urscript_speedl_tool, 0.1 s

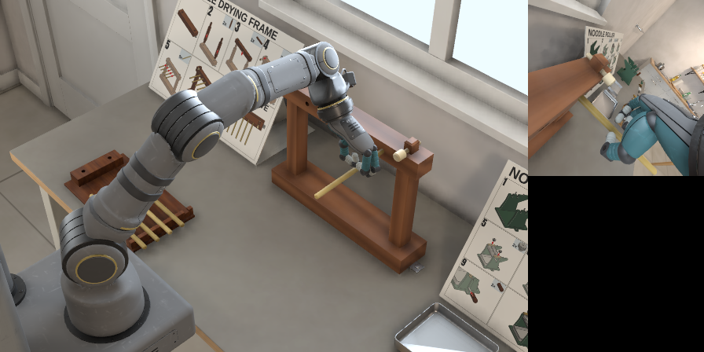R 154 1026 1156, -1 100 0, 65 0 -76, 11, tips 14 23 90, 14 56 92, 5 37 62. Base. Camera 1280, -1 67 75, 100 2 0

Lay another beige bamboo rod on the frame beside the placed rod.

speedl(in_tool([-0.002, 0.000, -0.063, 0.00, 0.00, 0.00]), a=5)
rq_move(221)
set_thumb([0.000, 0.000, 0.000])
set_index([0.000, 0.000, 0.000])
set_middle([0.000, 0.000, 0.000])
set_base([0.000, 0.000, 0.00])
